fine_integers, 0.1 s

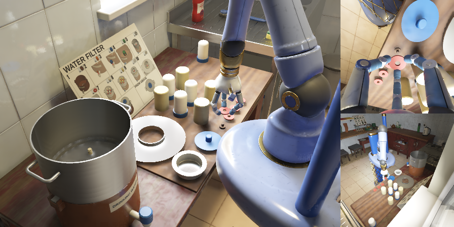R 349 -130 96, 0 0 -100, 98 22 0, 33, tips 0 -25 146, 22 13 146, -20 12 146. Base. Camera -144 671 805, 54 -57 -62, -73 -68 -1
34863,-12961,9550,19611,24482,8,3290,0,-2470,14643,2187,1288,14648,-2020,1155,14600,0,0,0

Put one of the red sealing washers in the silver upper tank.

35024,-12538,14229,19504,24567,8,1831,0,-1621,14324,1028,619,14129,-950,707,14132,-1,13,-1
